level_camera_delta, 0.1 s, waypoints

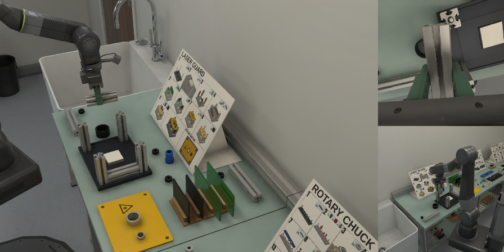R -327 855 1412, 6 100 2, 25 1 -97, 30. Base. Camera 1923, -1 57 82, 100 1 0

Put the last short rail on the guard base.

R500499484500490500470 B500501500
